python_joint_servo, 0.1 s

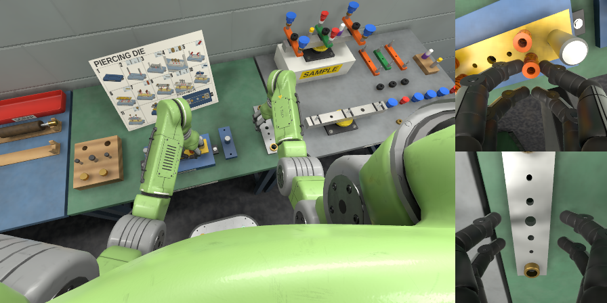R joints 12 -5 41 57 143 114 41, 495 -285 45, 0 0 -100, 2 100 0, 68, tips 19 -43 147, 18 42 147, -18 42 146, -18 -43 147. L joints -24 -24 60 66 134 128 -132, 417 50 108, 0 0 -100, -34 -94 0, 15, tips 18 15 147, 18 -16 147, -18 -9 145, -18 8 145. Torso joints 831. Base. Head -13 67. Camera 89 -14 833, 38 -9 -92, -23 -97 0
right.servo_j([0.209, -0.083, 0.723, 0.989, 2.488, 1.987, 0.722])
right.gripper.move(0.068)
right.move_thumb(0.019, -0.043, 0.147)
right.move_index(0.018, 0.042, 0.147)
right.move_middle(-0.018, 0.042, 0.146)
right.move_ring(-0.018, -0.043, 0.147)
left.servo_j([-0.413, -0.422, 1.053, 1.159, 2.340, 2.240, -2.303])
left.gripper.move(0.015)
left.move_thumb(0.018, 0.015, 0.147)
left.move_index(0.018, -0.016, 0.147)
left.move_middle(-0.018, -0.009, 0.145)
left.move_ring(-0.018, 0.008, 0.145)
torso.move(0.831)
base.move(0.000, 0.000, 0.000)
head.move(-0.234, 1.171)

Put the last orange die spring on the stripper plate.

right.gripper.move(0.069)
right.move_middle(-0.018, 0.043, 0.147)
left.servo_j([-0.413, -0.421, 1.049, 1.160, 2.343, 2.234, -2.299])
left.gripper.move(0.000)
left.move_thumb(0.018, 0.011, 0.145)
left.move_index(0.018, -0.009, 0.145)
left.move_middle(-0.018, -0.010, 0.145)
left.move_ring(-0.018, 0.009, 0.145)
head.move(-0.234, 1.170)
